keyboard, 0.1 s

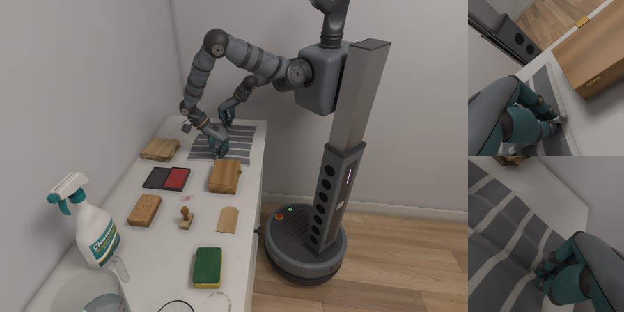R -50 626 1089, 0 100 0, -99 0 13, 0, tips 14 39 124, 21 52 126, 2 48 124, -12 47 122, -28 49 109. L -75 625 845, 0 100 1, -99 0 14, 0, tips 15 -40 125, 22 -52 126, 8 -49 127, -12 -47 122, -27 -49 109. Camera 1461, -2 60 80, 100 3 0

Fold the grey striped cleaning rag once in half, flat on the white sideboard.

-
